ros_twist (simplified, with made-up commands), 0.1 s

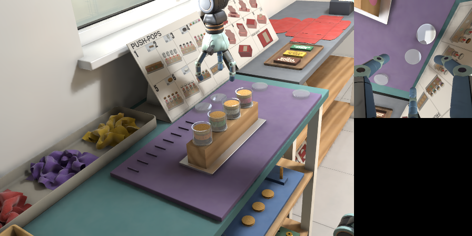R 565 -83 119, 0 0 -100, 99 -17 0, 104, tips 0 -63 147, 50 29 147, -51 29 147. Base. Camera -99 985 651, 55 -68 -48, -81 -58 -10

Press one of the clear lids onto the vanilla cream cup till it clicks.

twist: {linear: {x: 0.000, y: 0.000, z: 0.000}, angular: {x: 0.00, y: 0.00, z: 0.00}}
gripper: {position: 0.086}
thumb: {thumb_x: 0.000, thumb_y: 0.026, thumb_z: 0.000}
index: {index_x: -0.033, index_y: -0.018, index_z: 0.000}
middle: {middle_x: 0.029, middle_y: -0.017, middle_z: 0.000}
cmd_vel: {linear: {x: 0.000, y: 0.000}, angular: {z: 0.00}}
